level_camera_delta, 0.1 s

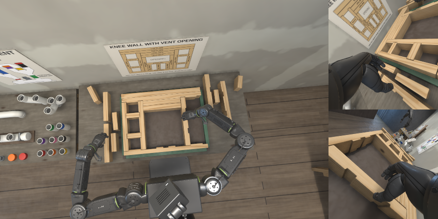R 173 1306 198, 1 100 -1, -99 0 -15, 48, tips 13 9 104, 18 70 105, 3 70 105, -11 70 103, -23 72 91. L -407 1212 31, 1 100 0, -38 0 -93, 48, tips 13 -9 104, 18 -70 105, 3 -69 105, -10 -70 102, -23 -72 92. Base. Camera 1460, 0 98 20, 100 0 0

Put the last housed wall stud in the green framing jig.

R504501501500500500499t500500500i500500500m500500500r500500500l500501500 L504498501500500500501t500500500i500500500m500499500r500499500 B502458516
